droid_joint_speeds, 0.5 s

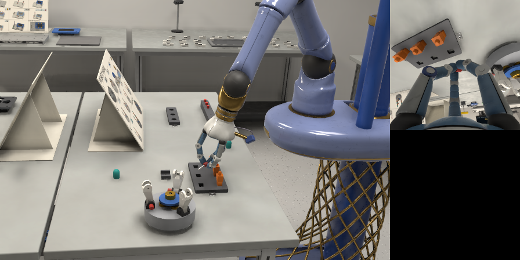R joints -39 35 -1 111 -24 26 21, 467 254 917, 25 -5 -97, 77 61 17, 3, tips 0 -4 144, 11 4 146, -12 5 146. Torso joints 591. Base. Camera 701 1435 1526, -15 -91 -39, -99 14 4

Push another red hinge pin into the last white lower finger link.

[-0.45, 0.35, -0.21, -0.49, -0.03, -0.18, 0.44, 1.00, 0.000, 0.000, 0.000, -0.002, 0.000, 0.000, 0.000, 0.000, 0.000, 0.000, 0.000, 0.000, 0.000]
